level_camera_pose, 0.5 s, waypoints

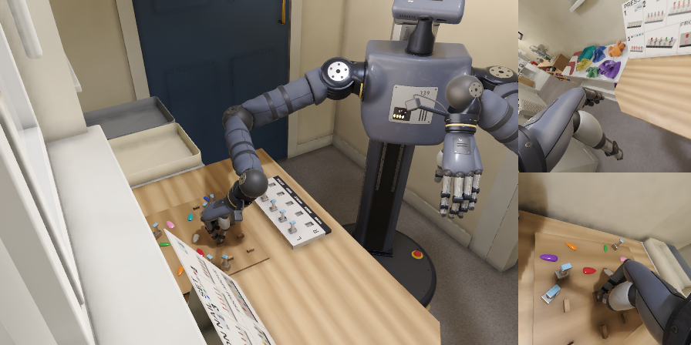R -132 840 838, 0 100 -1, -98 0 21, 0, tips 15 40 124, 17 49 125, 6 44 66, -10 40 59, -21 40 53. L 390 597 720, 0 100 0, 18 0 98, 96, tips 15 12 123, 21 -106 124, 4 -106 125, -13 -107 122, -28 -104 102. Base. Camera 873, -1 59 81, 100 2 0
R467710460500600499402500521000t500500500i500500500m500500500r500500500l500500500 L598649430500600500518500598096t500500500i500500500m500500500r500500500l500500500 B500500500

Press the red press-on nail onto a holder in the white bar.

R467701460500600500402500521000t501506498i501496498m500500504r500501503l500500502
